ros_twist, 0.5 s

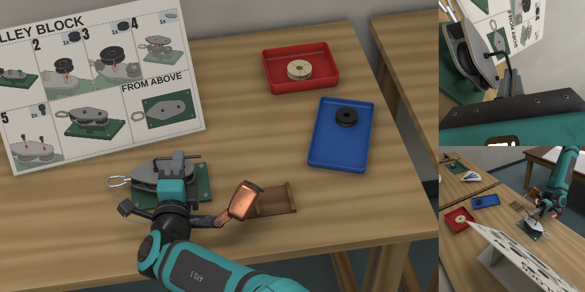R 534 -518 935, 25 -97 0, 0 0 100, 4. Base. Camera 154 231 1877, 25 -63 -74, -95 -30 -6

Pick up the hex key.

twist: {linear: {x: -0.002, y: 0.028, z: 0.000}, angular: {x: 0.00, y: 0.01, z: -0.62}}
gripper: {position: 0.000}
cmd_vel: {linear: {x: 0.000, y: 0.000}, angular: {z: 0.000}}
